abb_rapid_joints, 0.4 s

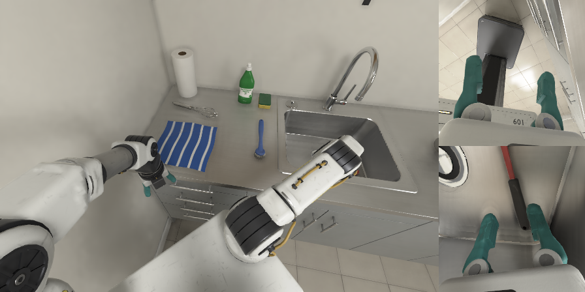R joints 93 75 13 55 -6 48 -144, 123 -720 826, 14 -4 -99, -84 52 -14, 38. L joints -37 12 2 117 0 51 39, 337 -47 1043, 0 0 -100, 0 -100 0, 72. Torso joints 702. Camera 2 -47 1598, 51 -35 -79, -57 -82 0
T_ROB_R: MoveAbsJ [92.8,75.2,13.1,54.9,-6.4,48.0,-143.9], vmax, fine, tool0;
T_ROB_R: g_MoveTo 37.7;
T_ROB_L: MoveAbsJ [-37.4,12.5,1.6,116.9,-0.4,50.7,39.2], vmax, fine, tool0;
T_ROB_L: g_MoveTo 72.0;
Set_torso [702.3];

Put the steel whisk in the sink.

T_ROB_R: MoveAbsJ [92.9,73.5,13.2,56.5,-6.4,48.1,-143.6], vmax, fine, tool0;
T_ROB_L: MoveAbsJ [-37.4,12.4,1.6,117.0,-0.4,50.6,39.1], vmax, fine, tool0;
